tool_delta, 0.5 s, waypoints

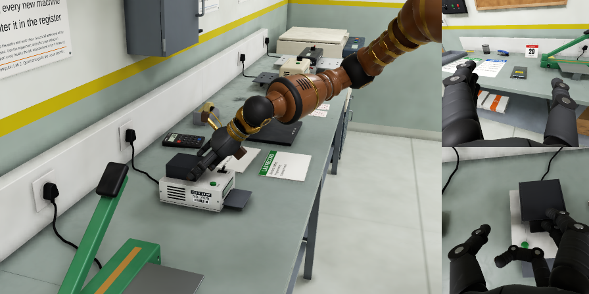R -51 530 1129, -63 75 21, 32 0 95, 91, tips 0 -54 145, 23 59 147, 0 54 147, -23 -22 97. L 168 453 290, -99 7 8, 9 9 99, 126, tips 0 76 145, 23 -74 147, 0 -74 147, -23 -74 147. Camera 657, 0 39 92, 100 -1 0

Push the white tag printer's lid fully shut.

R498499500500500500495t500502500i500491500m500496500r500513524 L500500500
